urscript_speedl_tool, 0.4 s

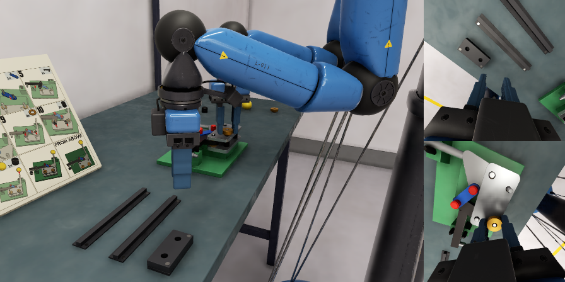R 48 287 806, 0 100 0, 99 0 16, 29. L -45 264 499, -1 100 0, -17 0 99, 32. Base. Camera 379, 1 37 93, 100 -3 0

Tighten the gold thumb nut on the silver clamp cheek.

speedl(in_tool([0.000, 0.000, 0.000, -0.02, 0.01, 1.46]), a=5) # right
rq_move(184) # right
speedl(in_tool([0.000, 0.000, 0.000, 0.00, 0.00, 0.00]), a=5) # left
rq_move(168) # left
set_base([0.000, 0.000, 0.000])
